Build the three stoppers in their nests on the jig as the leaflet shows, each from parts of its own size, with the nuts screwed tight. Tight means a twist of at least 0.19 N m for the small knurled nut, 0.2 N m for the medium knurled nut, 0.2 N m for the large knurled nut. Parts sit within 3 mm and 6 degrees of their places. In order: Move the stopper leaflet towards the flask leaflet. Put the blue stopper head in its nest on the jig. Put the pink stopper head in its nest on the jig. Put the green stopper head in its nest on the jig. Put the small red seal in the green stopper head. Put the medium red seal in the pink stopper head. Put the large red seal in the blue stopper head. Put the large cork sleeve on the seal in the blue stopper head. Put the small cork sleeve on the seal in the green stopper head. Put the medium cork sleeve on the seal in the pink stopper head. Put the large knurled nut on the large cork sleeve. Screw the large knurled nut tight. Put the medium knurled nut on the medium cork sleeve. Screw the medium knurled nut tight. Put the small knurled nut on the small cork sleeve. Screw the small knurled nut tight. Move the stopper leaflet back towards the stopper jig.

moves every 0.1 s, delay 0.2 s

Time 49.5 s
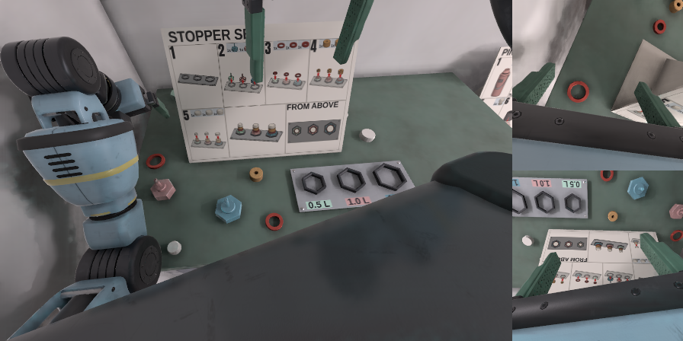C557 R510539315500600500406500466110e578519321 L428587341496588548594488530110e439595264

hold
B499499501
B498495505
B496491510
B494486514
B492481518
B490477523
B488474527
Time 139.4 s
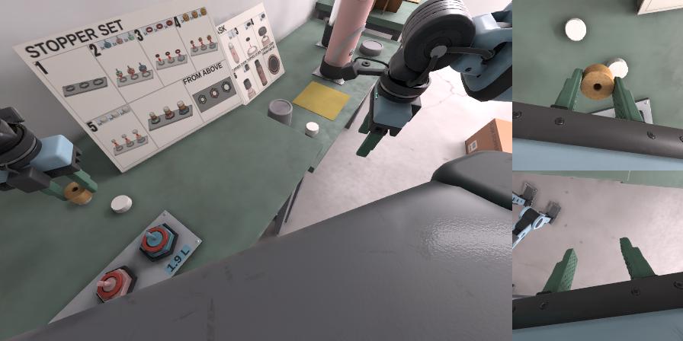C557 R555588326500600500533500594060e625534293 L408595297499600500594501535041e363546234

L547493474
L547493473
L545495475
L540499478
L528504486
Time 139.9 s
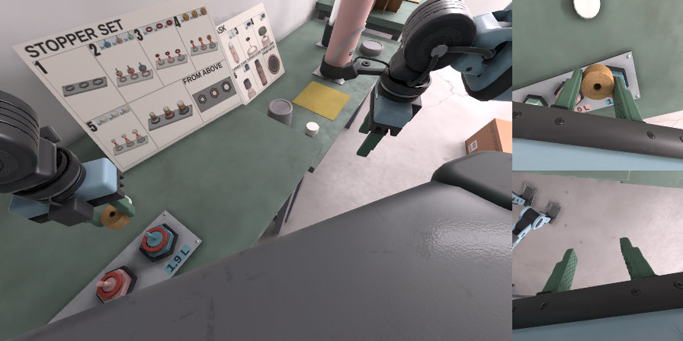C557 R555588325500600500533500594060e625534293 L434591283499600500593500535041e367545242

L517507493
L508505497
L502502499
hold
hold
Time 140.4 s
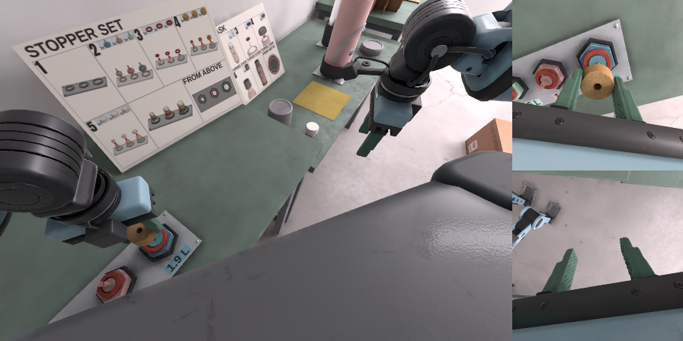C557 R555588325500600500533500594060e625534293 L445593277500600500593500535041e373547250

L499501501
L498502503
L498503503
L499504501
L500505500
L500506500
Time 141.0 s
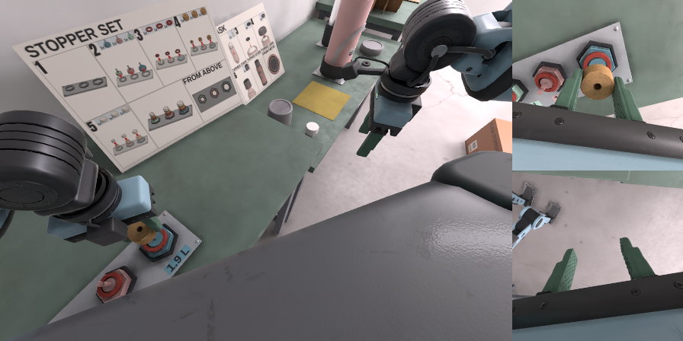C557 R555588325500600500533500594060e625534293 L444594278500600500594500535041e373548250

L500506500e499499499
L500505500
L500505500
L500505500
L500505500
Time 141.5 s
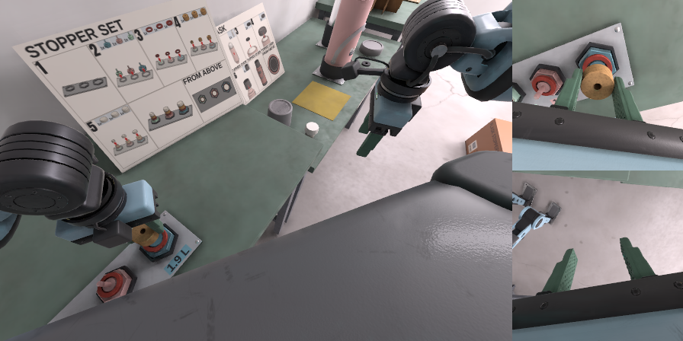C557 R555588325500600500533500594060e625534293 L444597278500600500594500535041e372548250

L500505500
L500505500
L500505500
L500505500
L501505500
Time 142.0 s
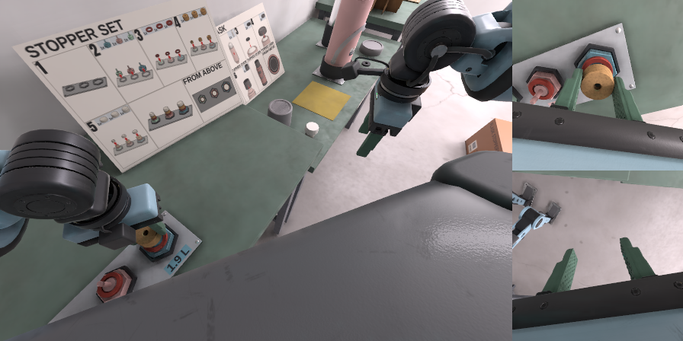C557 R555588325500600500533500594060e625534293 L444600278500600500594500535041e372550250

L501505500
L500506501
L499506501
L500505500
L500503500
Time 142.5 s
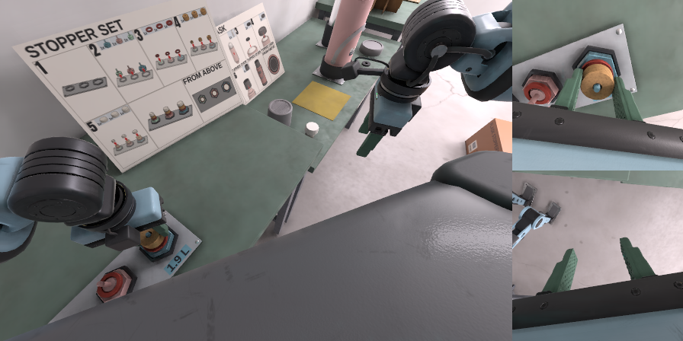C557 R555588325500600500533500594060e625534293 L444603278500600500594500535041e373552249

hold
hold
L500500500
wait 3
L500500500500500500514
L500500500500500500512
hold
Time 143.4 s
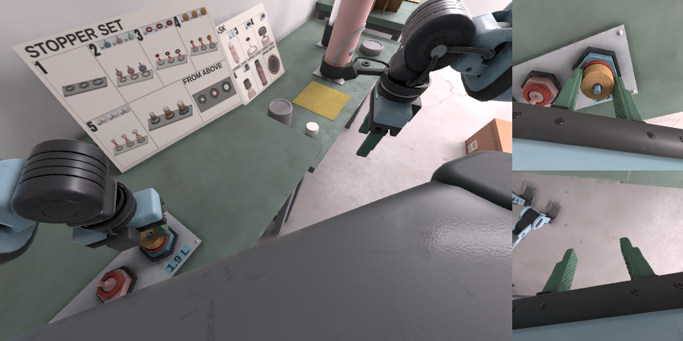C557 R555588325500600500533500594060e625534293 L444604278500600500594500535041e373552249

hold
L500497500
L500489499
L498477497
L491463495500498500503
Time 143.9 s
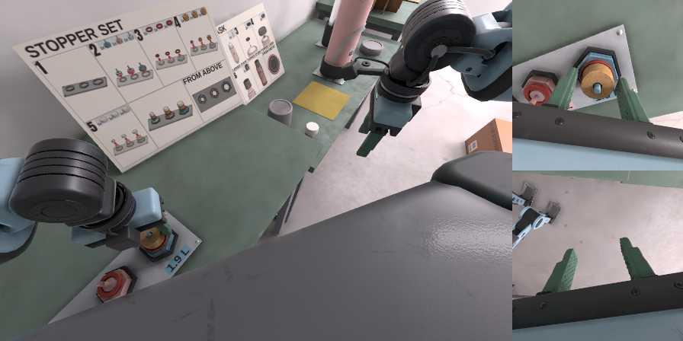C557 R555588325500600500533500594060e625534293 L444603278500600500594500535053e373552249

L479459493500497500500
L465467490500496500500
L454479489500495500495
L449491490500495500500
L449498491499496500500e480497446
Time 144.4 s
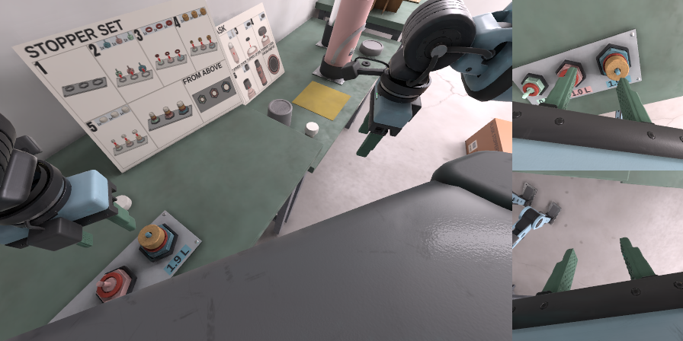C557 R555588325500600500533500594060e625534293 L432585275500600501592500540055e366543241

L449501490499496500500e486498448
L448502488500495501500e489498446
L446503487500495501500
L446502487500495501500
L446502486500495500500
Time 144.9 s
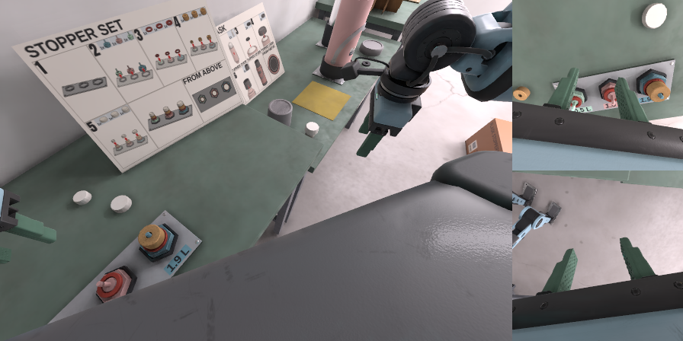C557 R555588325500600500533500594060e625534293 L404584269500600500588500548051e357541212

L445502486500495500500
L446502488500495501500
L447501490500495501500
L447500490500496501500
L447499490500496501500
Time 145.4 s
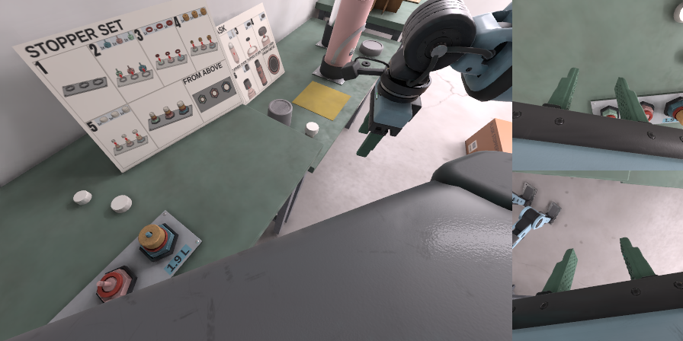C556 R555588325500600500533500594060e625534293 L374585262500600500583500556051e357541188

L448501489500495500500
L448502488500495500500
L448501488500495501500
L448501488500495501500
L448501487500495501500
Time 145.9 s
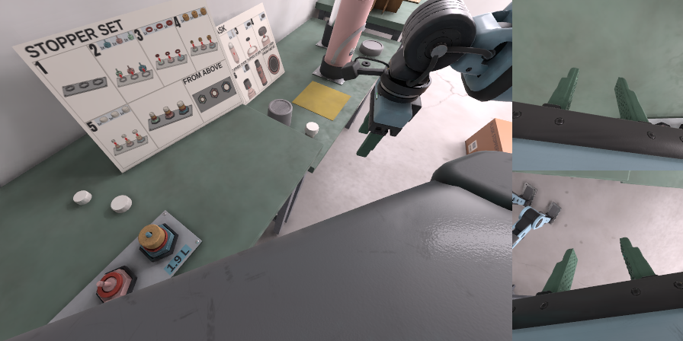C557 R555588325500600500533500594060e625534293 L345585256501600500578499563051e358540181

L447501487500495501500
L447502486500495501500
L448505486500496501500
L448510486500496500500e495501520
L453517488500495500500
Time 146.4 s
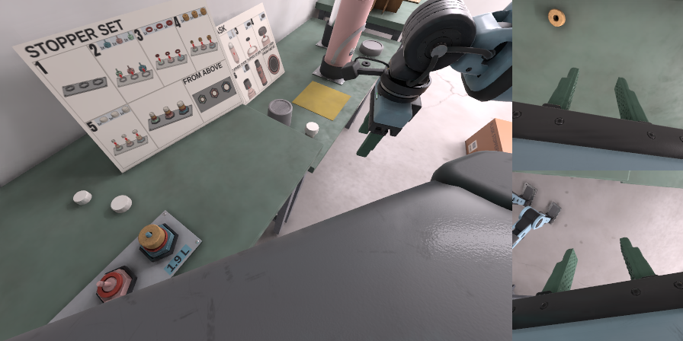C557 R555588325500600500533500594060e625534293 L316586248500600500571500570051e358540183

L463527493500495501500
L476533497499496502500
L488528500
L497519501500499501500
L500509501
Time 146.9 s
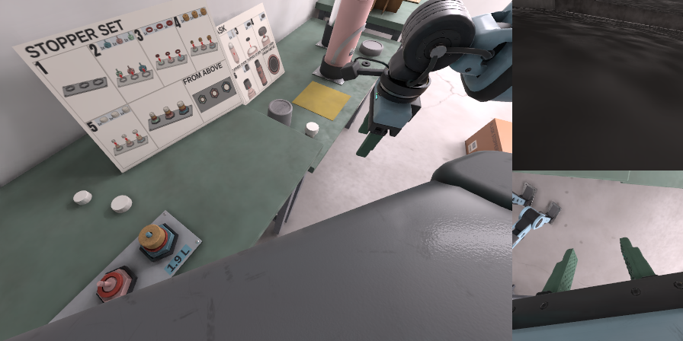C557 R555588326500600500533500594060e625534293 L296599243500600500566500575051e356543195

hold
hold
L499507500
L497515499
L497522499
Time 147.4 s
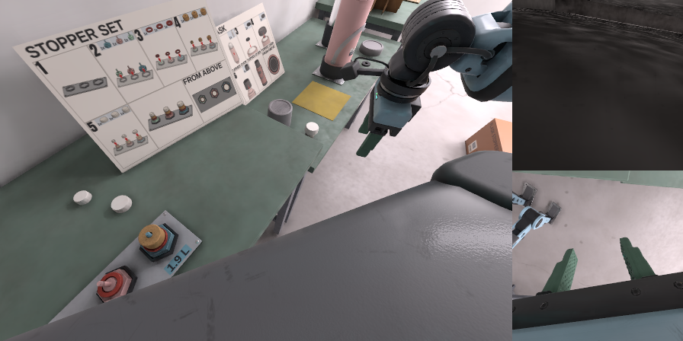C557 R555588326500600500533500594060e625534293 L295603244500600500565500576051e356544196

L498525500
L498521501
L499513502
L499507502499500499466
hold
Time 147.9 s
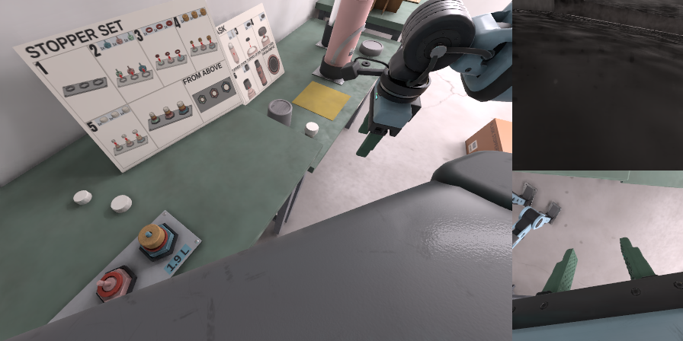C556 R555588326500600500533500594060e625534293 L294613243499600501565500576051e356547198

L499502501
hold
hold
hold
L501491501
L504480502
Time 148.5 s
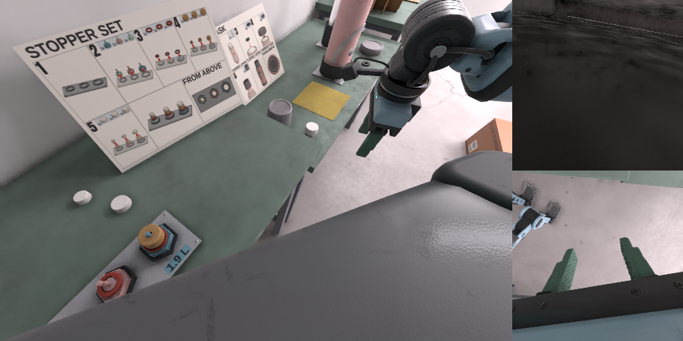C556 R555588326500600500533500594060e625534293 L294614243498600501565501576026e356548197

L514469508
L528465514
L538472518500500499500
L543482520
L544485523
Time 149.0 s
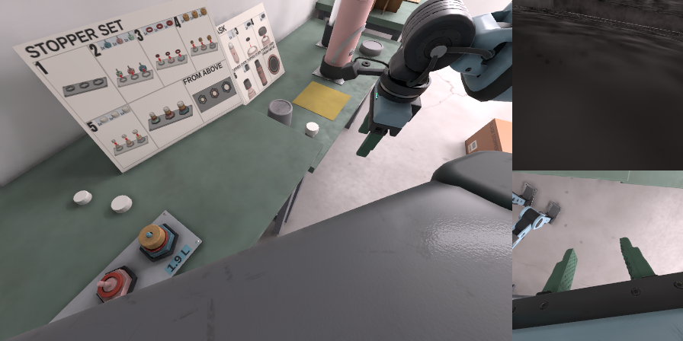C557 R555588326500600500533500594060e625534293 L301602246499600500565501576026e356544193

L545485525
L546486526
L545488526
L542490525e498497509
L538492523
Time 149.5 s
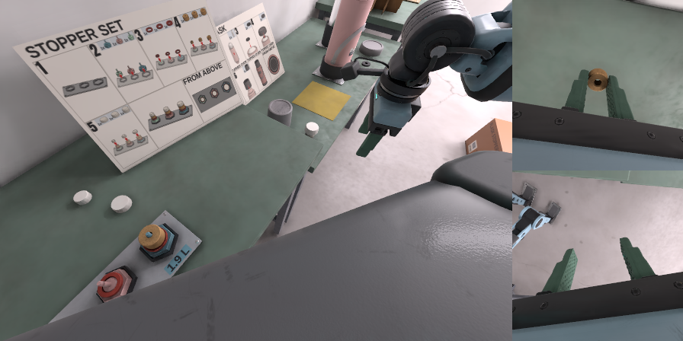C557 R555588326500600500533500594060e625534293 L325594259500600500565500576026e357542189

L530493517
L520495511
L509497506
L502499502
L500500500
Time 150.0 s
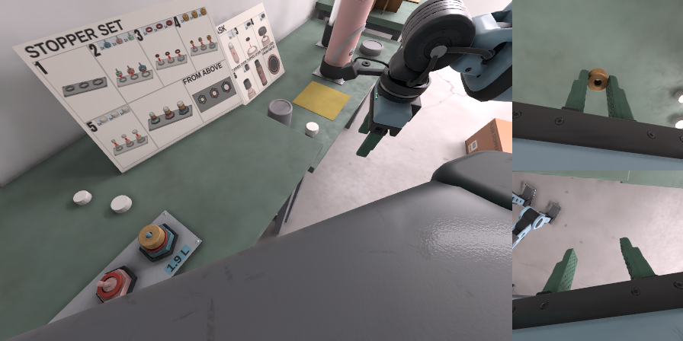C557 R555588325500600500533500594060e625534293 L343589269500600500565500576026e356542194

hold
hold
B501498505
B502493514
B504488524
B506483534
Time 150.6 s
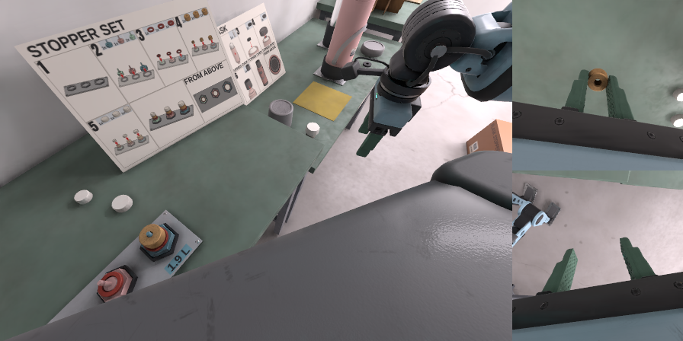C556 R555588326500600500533500594060e625534292 L344589270501600500565500576026e356542195

B507479543
B509475550
B510472557
B511469563
B512467568
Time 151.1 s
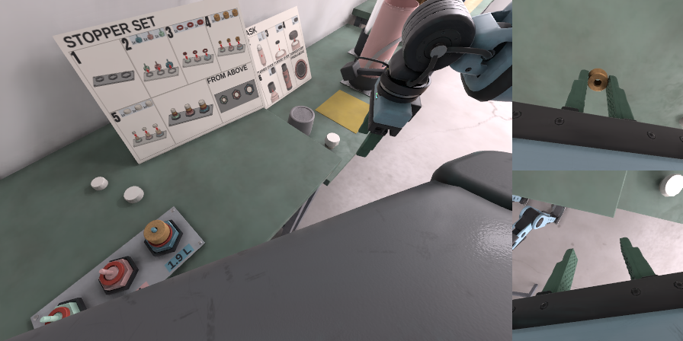C556 R555588326500600500533500594060e626534290 L344589270500600500565500576026e355542197

B513466571
B514465573
B514464574
B514464574
B513466571
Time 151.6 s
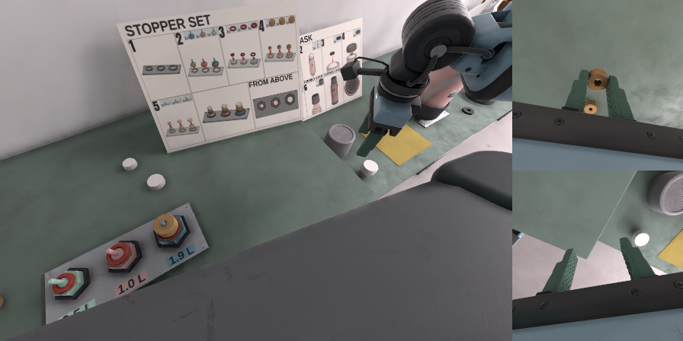C556 R555588326500600500533500594060e626534288 L344589270500600500565500576026e354542197

B512467567
B512469563
B511472557
B509476550
B507480542
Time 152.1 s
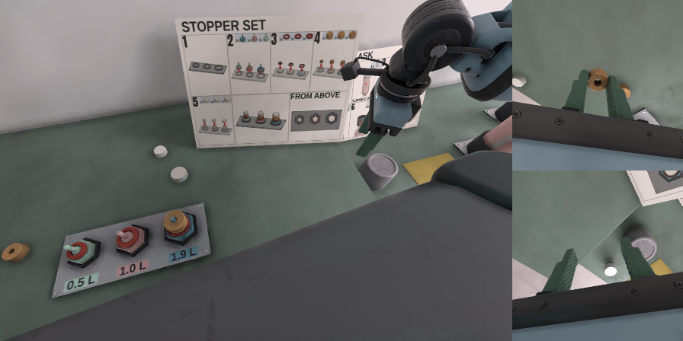C556 R555588326500600500533500594060e625534289 L344589270500600500565500576026e355542196

B505484534
B504489524
B502493514
hold
hold
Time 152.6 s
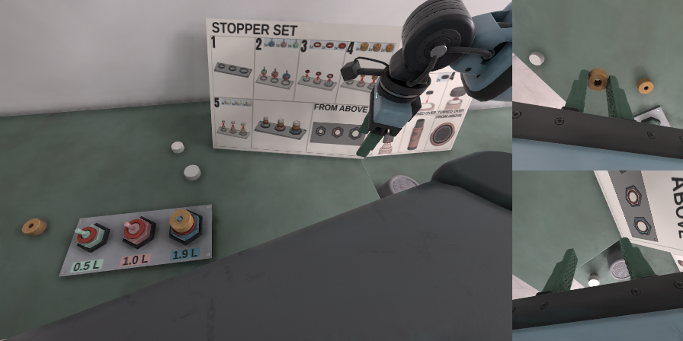C557 R555588325500600500533500594060e625534292 L344589270500600500565500576026e356542194

L510501501 B500500500
L523501504
L536502508
L546503509
L551503509
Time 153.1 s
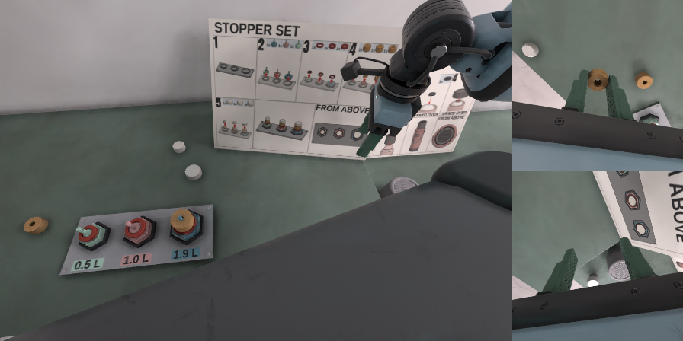C557 R555588325500600500533500594060e625534293 L351589271500600500565500576026e356542194

L552502509
L553503509
L553504509e500502522
L552503509e501501526
L551503509e502503529
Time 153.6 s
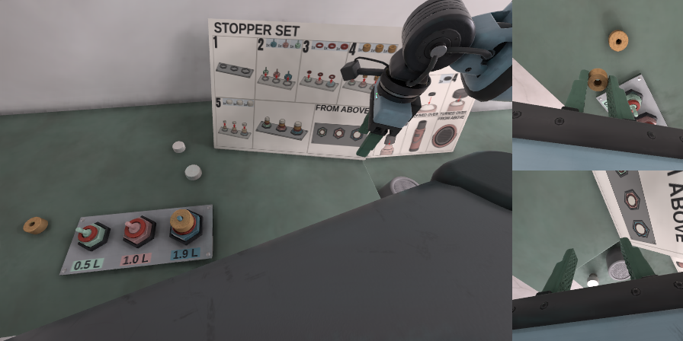C557 R555588326500600500533500594060e625534293 L379591276500600500565500576026e356544201

L550505510
L545506510
L532508507
L519510503
L508507501
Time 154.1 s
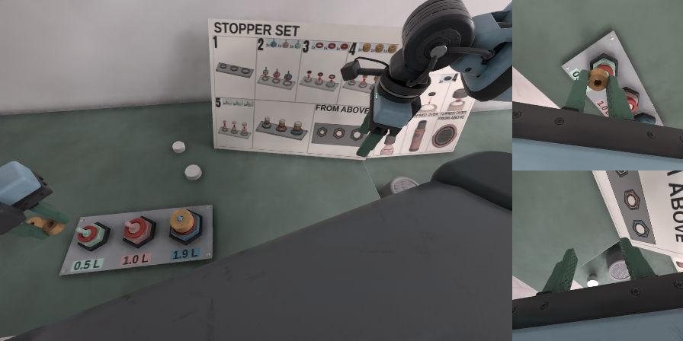C557 R555588325500600500533500594060e625534293 L405594281500600500565500576026e358546218

hold
L500500500
hold
L500500500
L501501500
L501503500
L501505499
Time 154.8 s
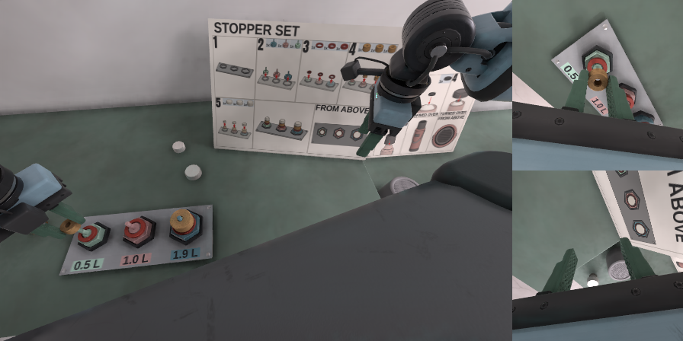C557 R555588326500600500533500594060e625534293 L408596281500600500565500576026e359548222

L500506499
L500506499
L500505499
L500504499
L501504499
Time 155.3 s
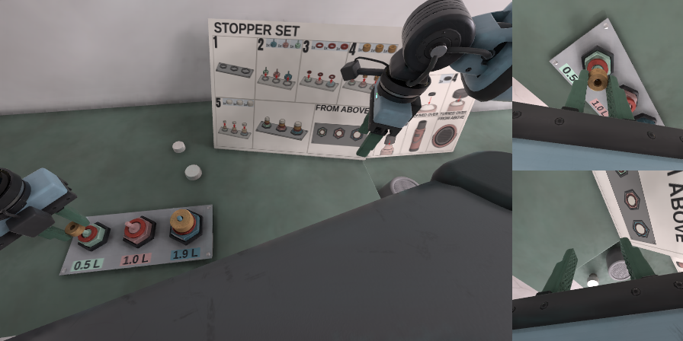C557 R555588326500600500533500594060e625534293 L409599281500600500565500576026e359549222

L501505500
L501505500
L500506500
L500506500
L500506500
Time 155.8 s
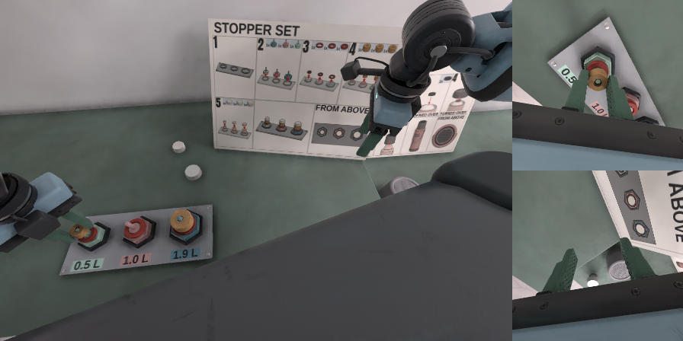C557 R555588325500600500533500594060e625534293 L409601280500600500565500576026e359550221

L500505500
L500505499
L500504499
L500503499
hold
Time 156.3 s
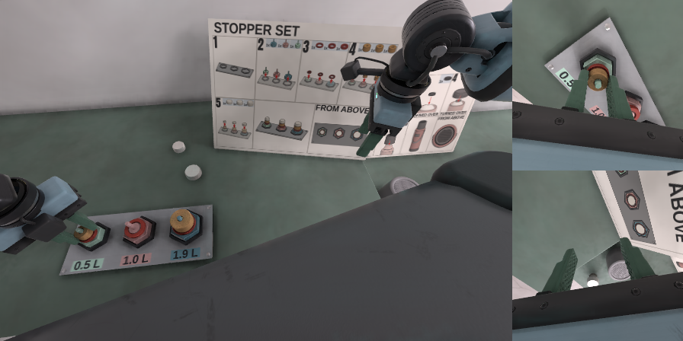C557 R555588326500600500533500594060e625534293 L409604280500600500565500576026e359551221

hold
L500500500500500500500
hold
hold
hold
L500500500500500500515
